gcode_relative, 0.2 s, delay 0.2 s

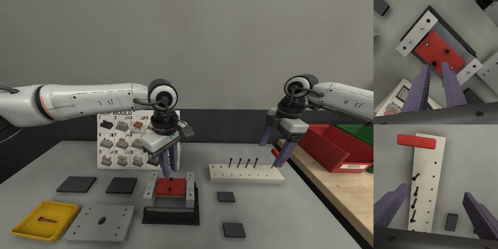R 520 -332 179, 0 0 -100, -100 4 0, 102. L 438 52 181, 0 0 -100, -76 65 0, 23. Base. Camera 160 -1 527, 86 -1 -51, -1 -100 0

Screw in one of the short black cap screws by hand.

T2 G91 G1 X1.2 Y-1.1 Z-11.9 A0.0 B0.0 C9.4 S22.5
